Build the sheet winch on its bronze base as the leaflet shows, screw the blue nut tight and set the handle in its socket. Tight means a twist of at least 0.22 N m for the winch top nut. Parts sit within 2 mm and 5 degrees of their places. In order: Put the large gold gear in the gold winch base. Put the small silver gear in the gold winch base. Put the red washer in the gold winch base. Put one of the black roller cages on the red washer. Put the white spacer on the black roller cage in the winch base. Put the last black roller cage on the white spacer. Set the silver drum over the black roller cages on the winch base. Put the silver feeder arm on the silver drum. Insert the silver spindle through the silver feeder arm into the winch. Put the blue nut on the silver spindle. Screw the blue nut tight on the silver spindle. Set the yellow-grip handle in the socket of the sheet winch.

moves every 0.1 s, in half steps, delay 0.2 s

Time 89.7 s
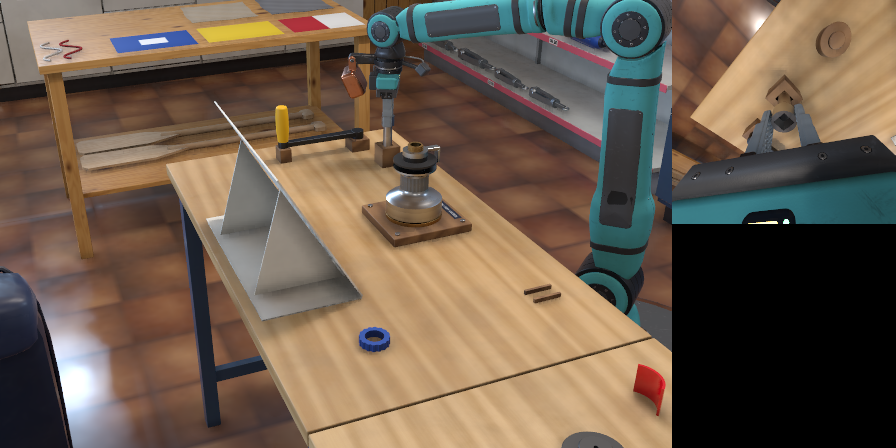C528 R529676724500600500485500401030

R507374464
R512394428
R520412394
R523430369
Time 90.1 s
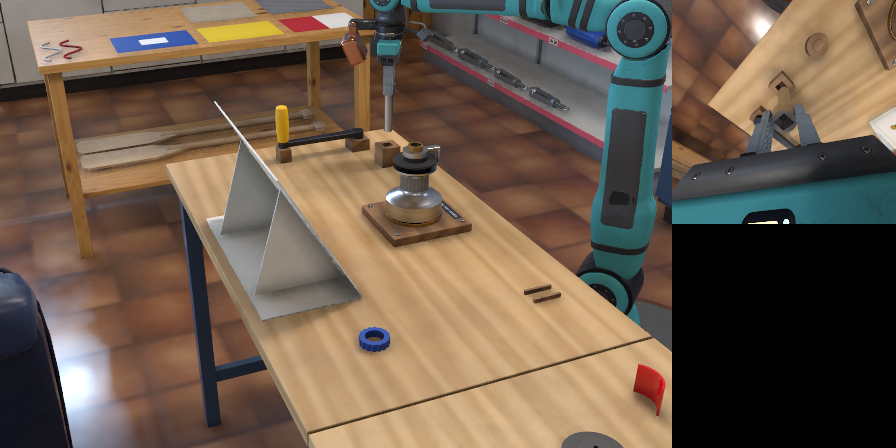C528 R529656721500600500485500401030

R523442359
R520450355
R520454355
R520458353
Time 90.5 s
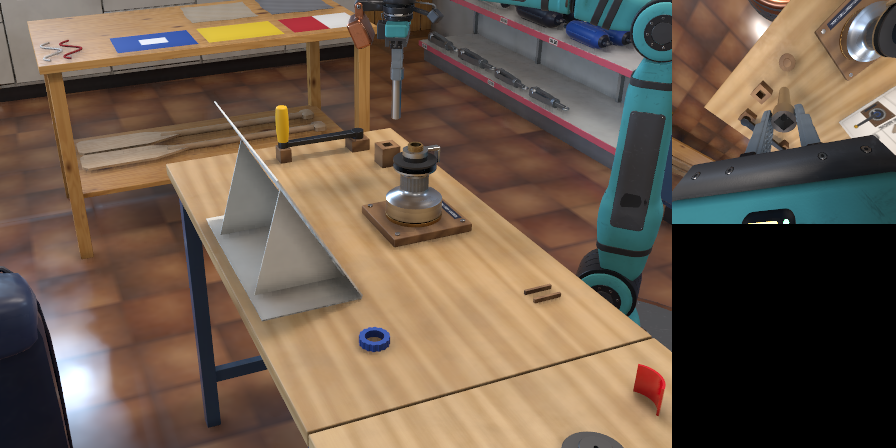C528 R533643700500600501485501401030

R518462354
R516468354
R511476361
R509486380
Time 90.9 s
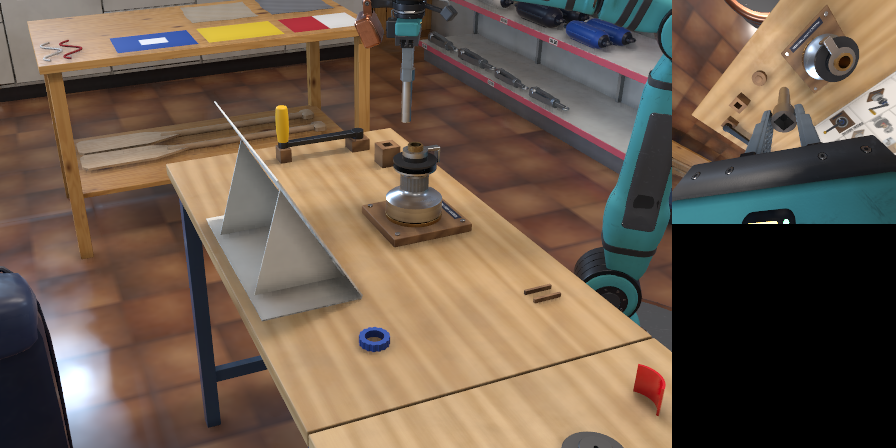C528 R537635673500600501485501401030

R507494401
R505504432
R502508457
R500508480
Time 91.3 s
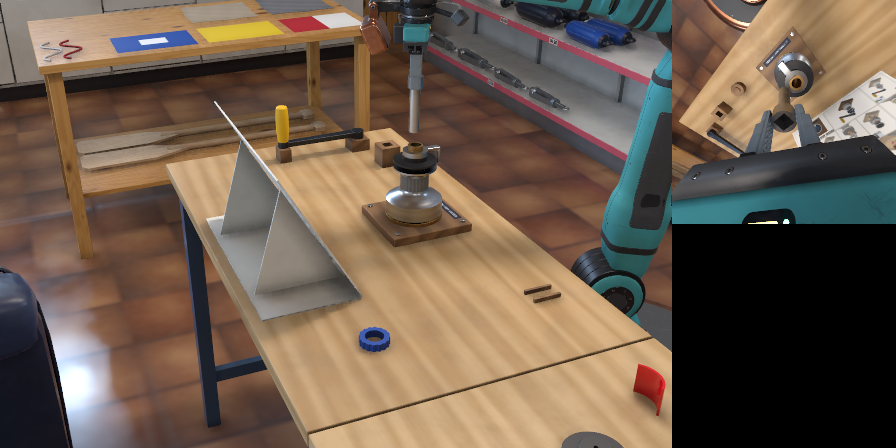C528 R538632648500600501485501401030

hold
hold
hold
hold
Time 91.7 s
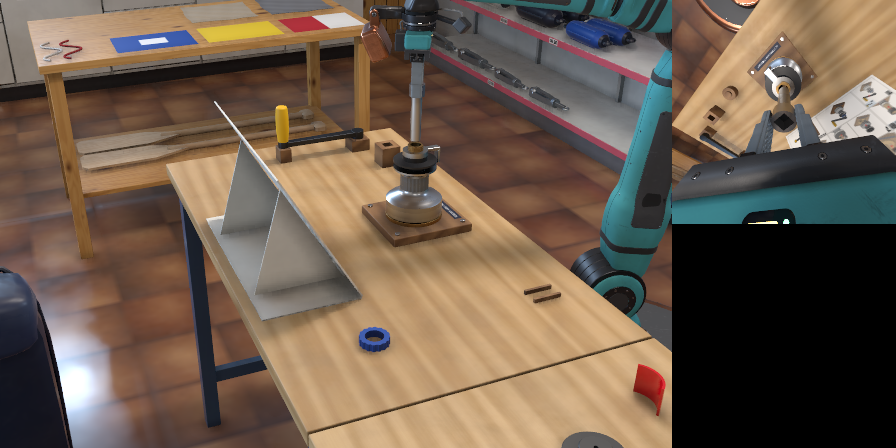C528 R538634644500600500485500401030

hold
hold
R502498502
hold
R502496502
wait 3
R502504502
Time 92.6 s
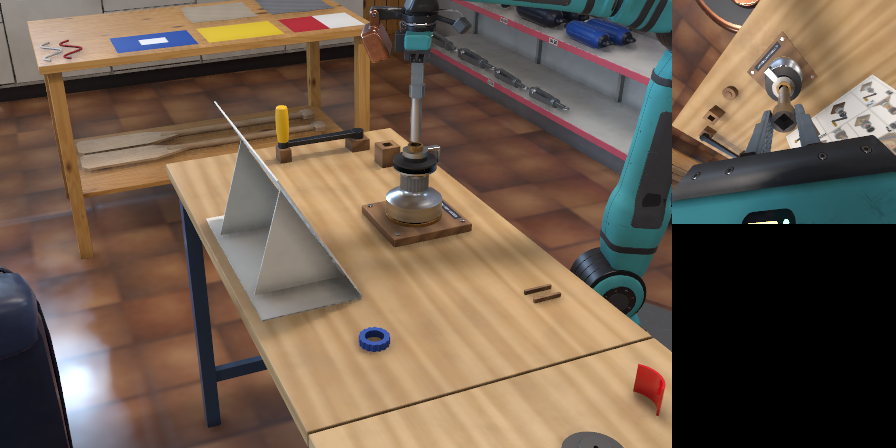C528 R538634644500600500485500401030

R504510501
R504514501
R504514501
R502514500
R502514500
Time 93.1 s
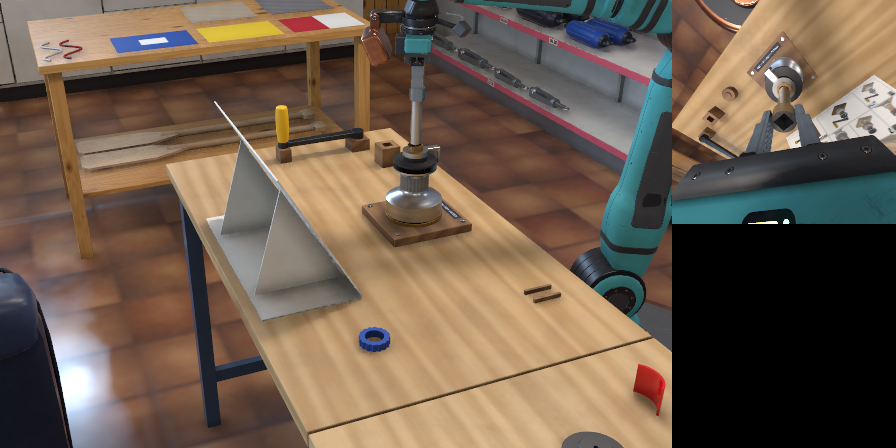C528 R539636645500600500485500401030

R502508500
hold
hold
hold
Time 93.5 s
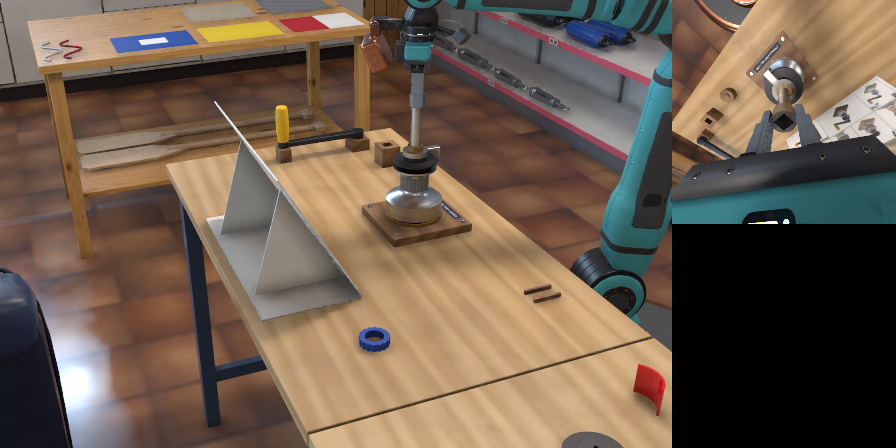C528 R539639645500600500485500401030

R502518500
R502542500
R502570500
R502580502
R502574502
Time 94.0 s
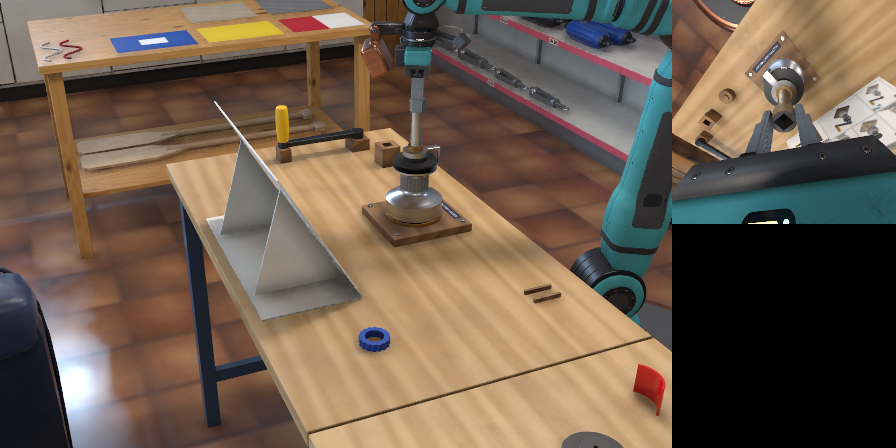C528 R539643645500600500485500401030

R502556500
R502534500
R504520499
R502508502
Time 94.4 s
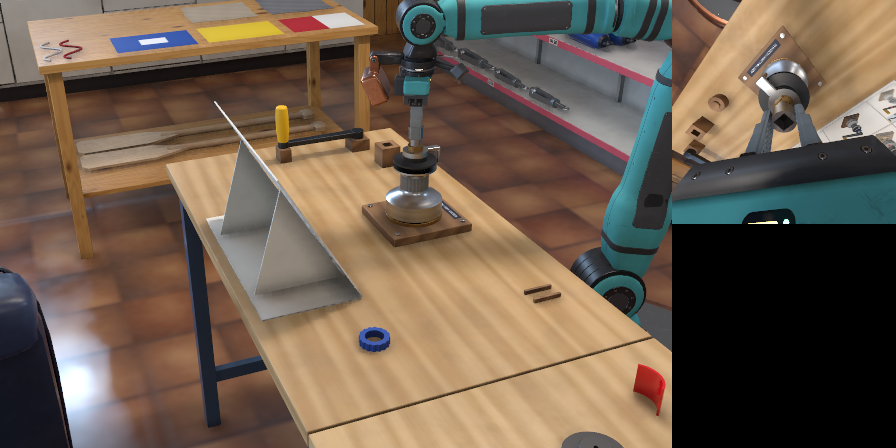C528 R538657645500600500485500401030

hold
hold
R502500500500500500516
hold
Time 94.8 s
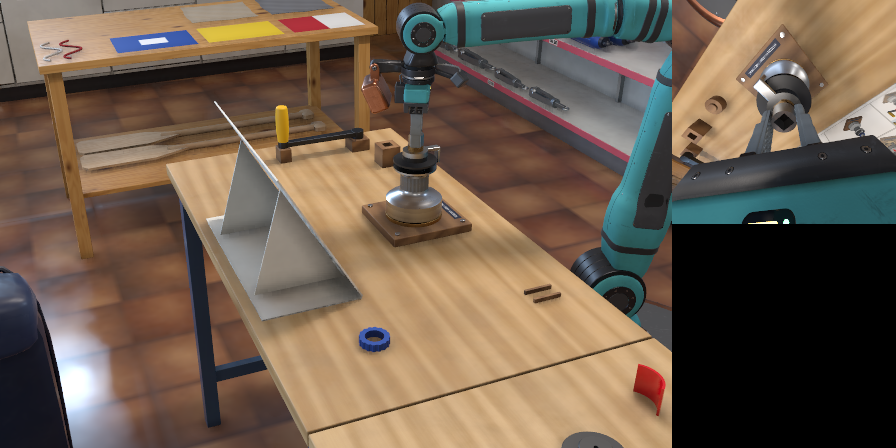C528 R539660645500600500485500401030

hold
hold
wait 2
R502478502
R502456498
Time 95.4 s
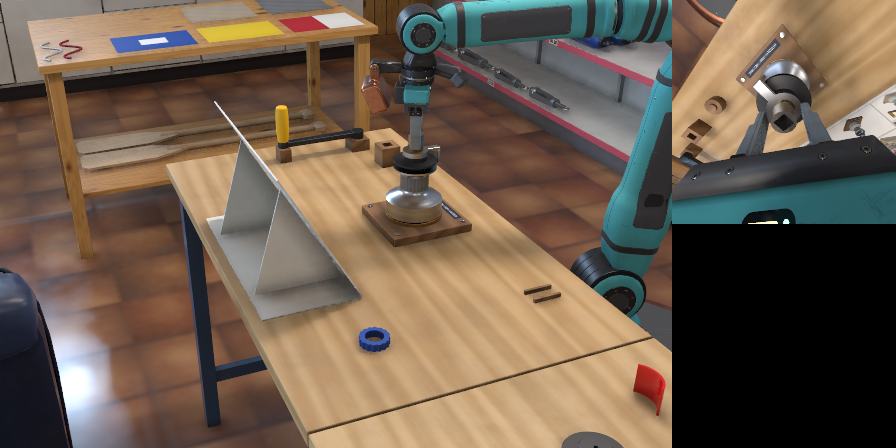C528 R539660645500600500485500401046

R499426484500494500500
R493412463500484500500
R479424427500466500500
R469454392500448500500
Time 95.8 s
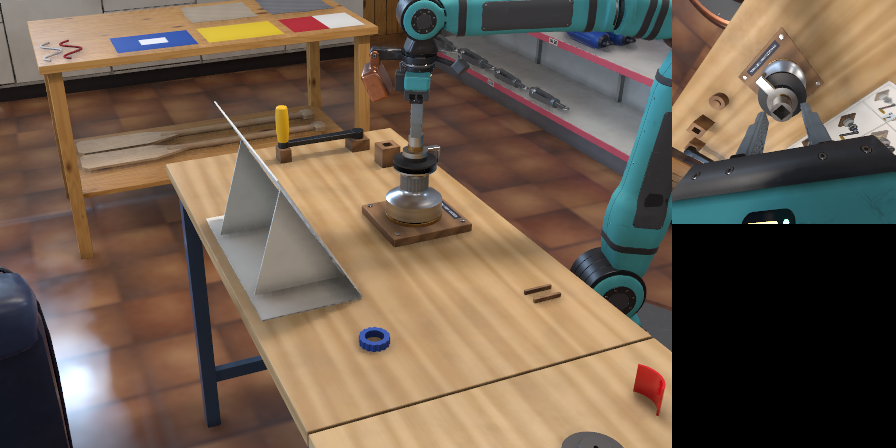C528 R538651643500600500487500401046

R460494369500434498500
R458524361500428498500
R457546364500428500500
R458560368498430500500
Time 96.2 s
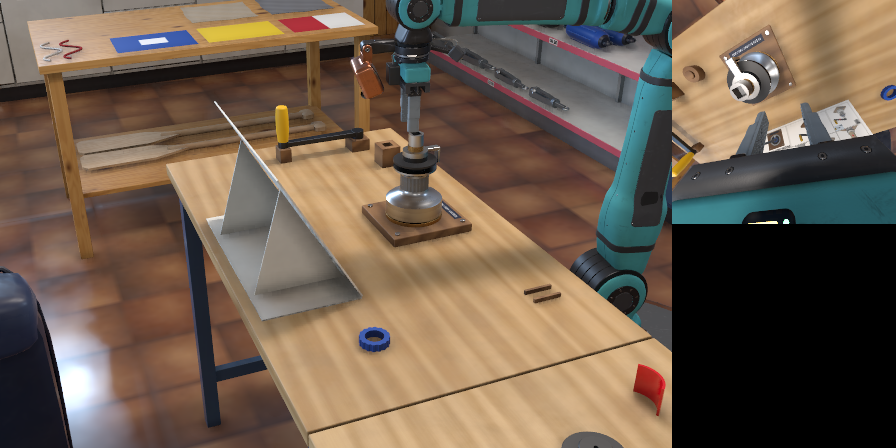C528 R532644623500600501521501402046

R460570371498432500500
R463576373498434498526
R465580374498438500500
R467582376498442500500
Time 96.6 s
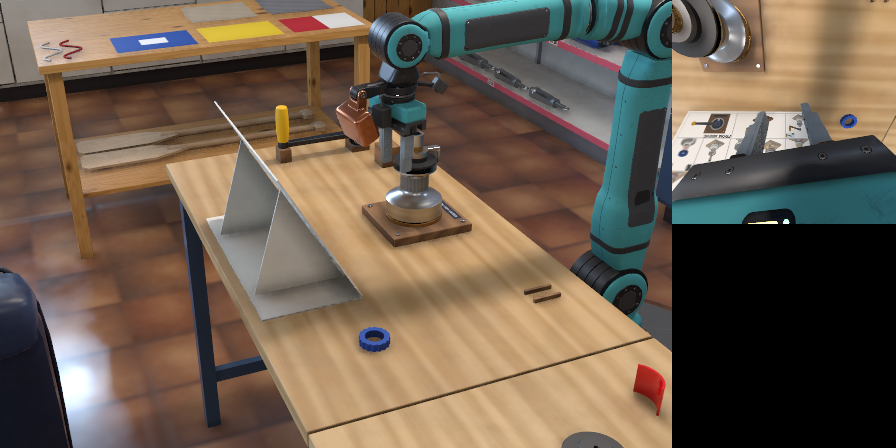C528 R524657596500600501565501424061

R470582378498448500500
R472582377498452500500
R476582376498456500500
R478582376498460500500
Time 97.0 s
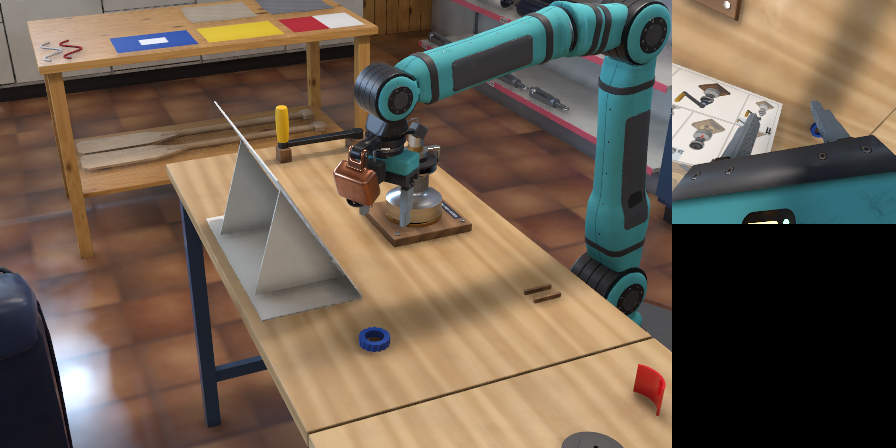C528 R518671576500600501585501448072

R482580377498468500500
R485576383498476500500
R490566398498486500500
R494554418498492500500
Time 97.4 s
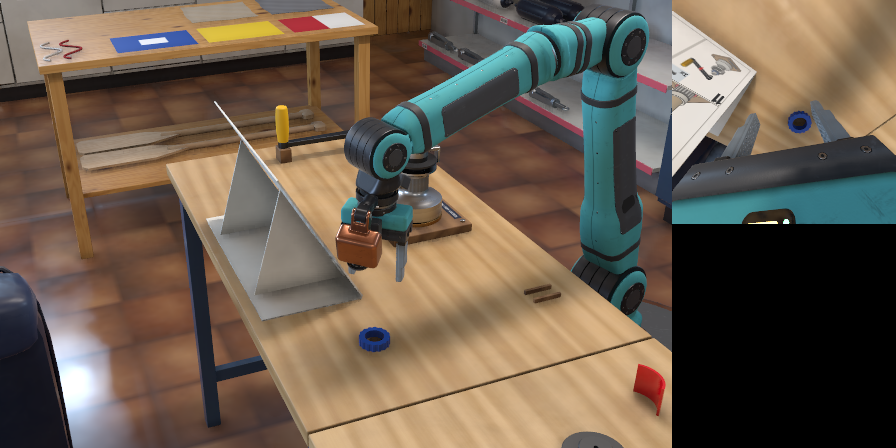C528 R514686552500600501595500470072

R497538444
R499526464
R499512484
R501504494
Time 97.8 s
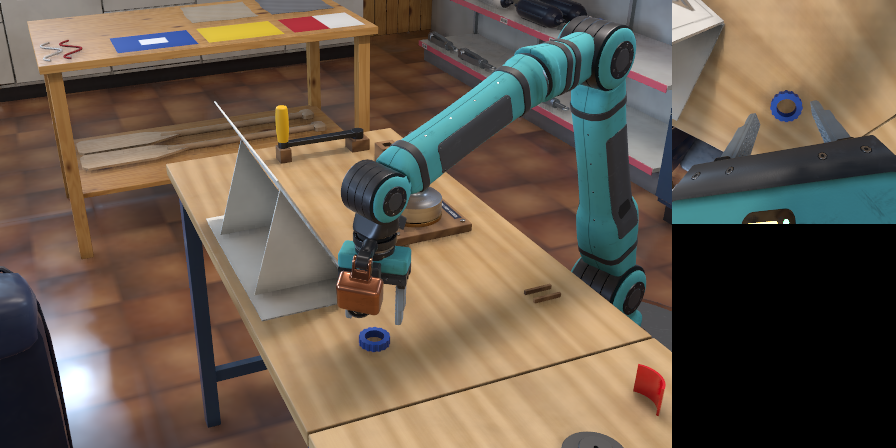C528 R513695538500600501597500475072

hold
R502498502
hold
hold
hold
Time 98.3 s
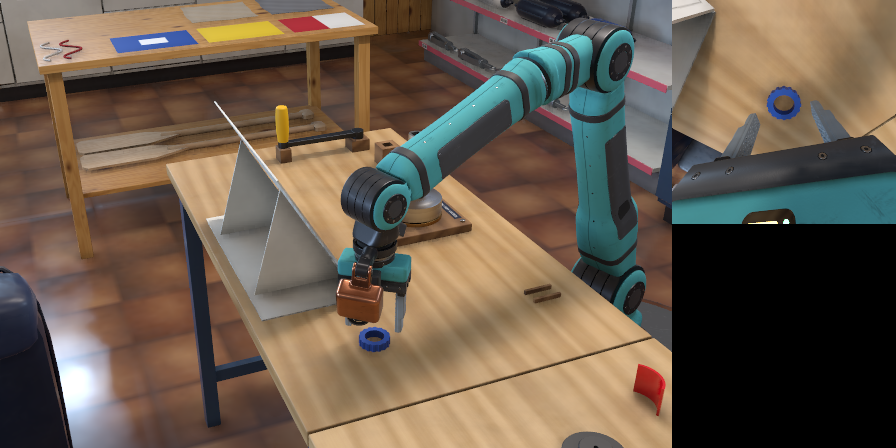C528 R513697536500600500597500474072

R501496504
hold
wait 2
R503516504
R503536504
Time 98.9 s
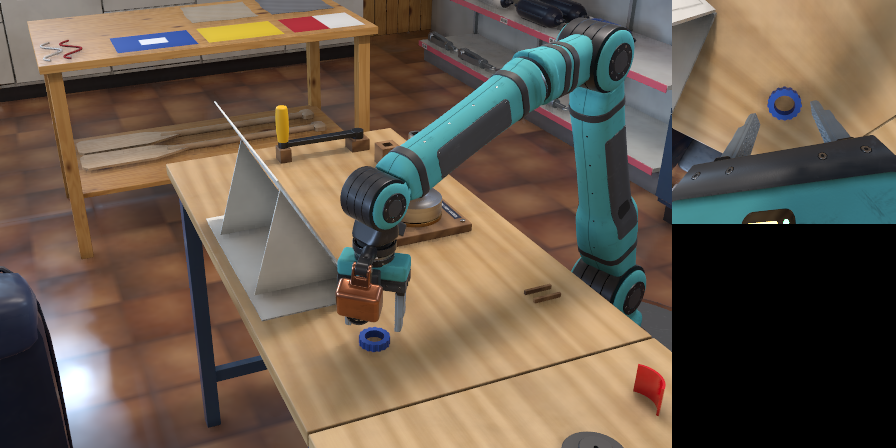C528 R513697536500600500597500474072

R503542504
R503534504
hold
R502506502
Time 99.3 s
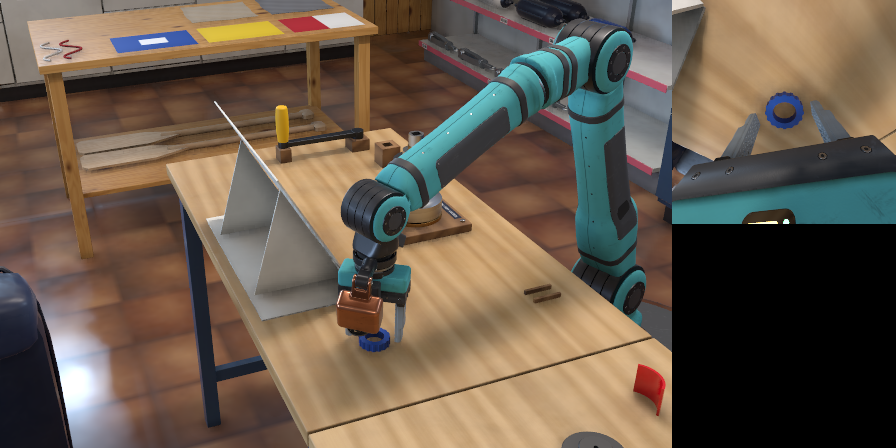C528 R513703537500600500597500474072

hold
R502498502500500500460
R500496502500500500460
R500496502500500500460
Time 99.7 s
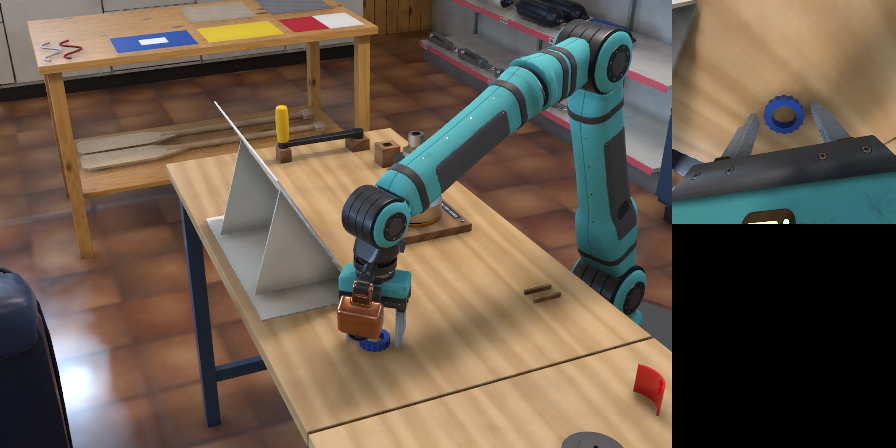C528 R513705537500600500597500474072

R500496502500500500490
R502498502500500500490
R502496502500500500490
hold
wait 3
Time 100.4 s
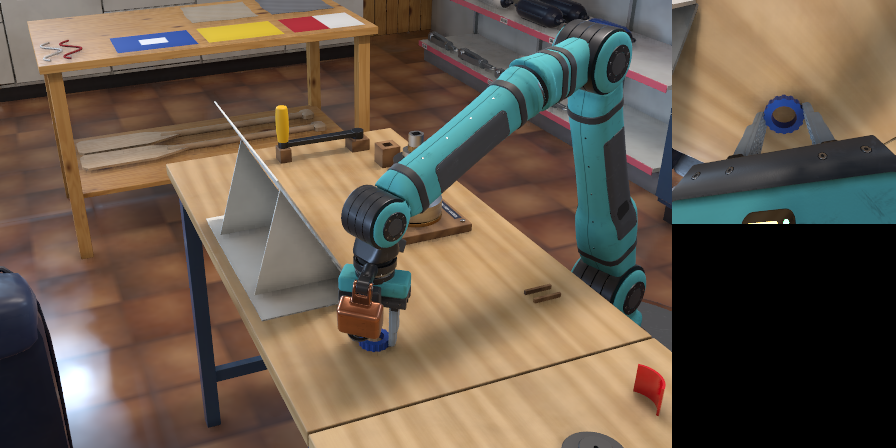C528 R513705537500600501597500474051

R502478510498498500500
R506458521498494500500
R512432553500482500500
R521420584500468500500
R526412611500458500500
R530412622500452500500
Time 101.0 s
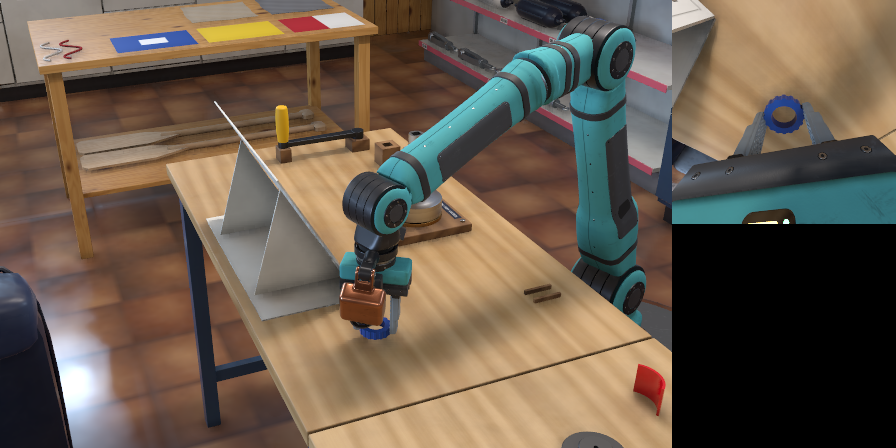C528 R514699540500600500598500479051

R531414628502450500500
R531416628502448500500
R532416630502446500500
R534418630502446500500
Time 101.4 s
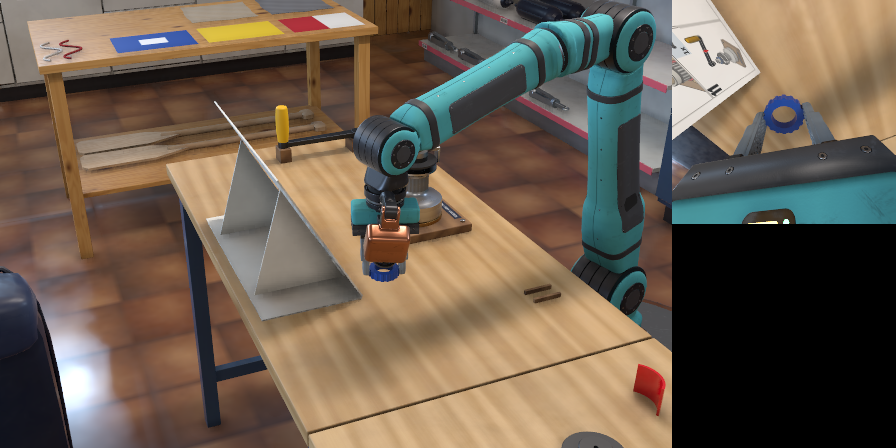C528 R519683562500600499600500509051

R534420632502446500500
R534422632502444500500
R535424634502444500500
R535428636502446500500
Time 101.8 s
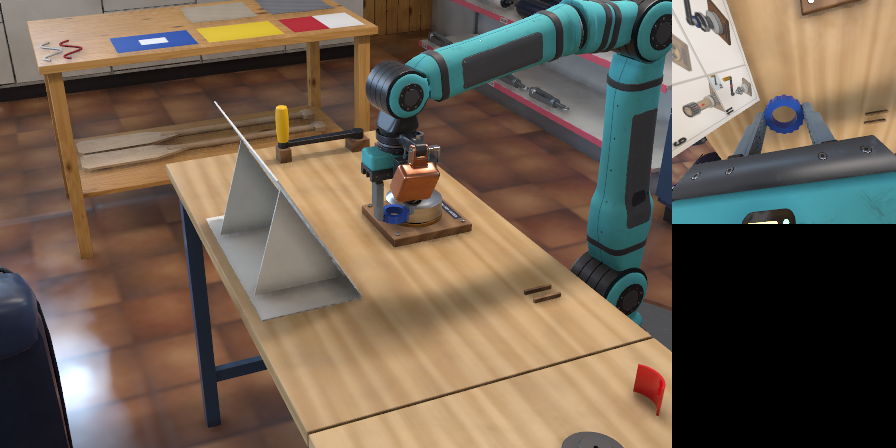C528 R524668586500600499591501542051

R537432637502448500500
R536438640502448500500
R536448640502452500500
R533462636504458499500
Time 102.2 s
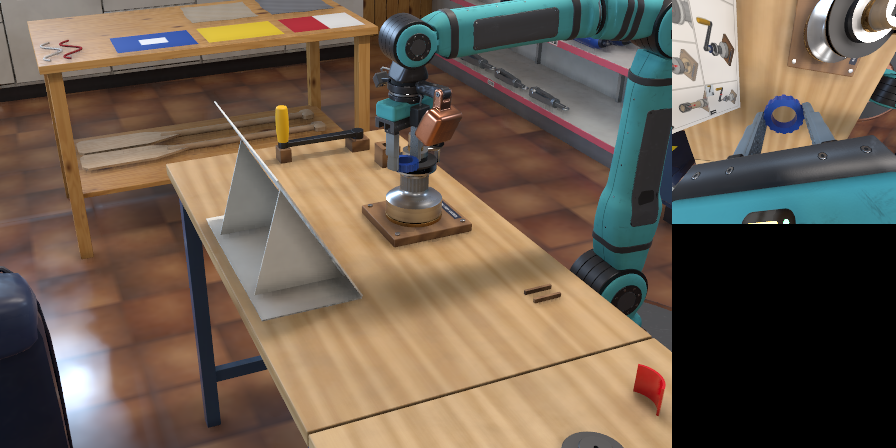C528 R531653614500600499567501574051

R530484620504472499500
R523504597504484499500
R515518564
R507524535502498500500
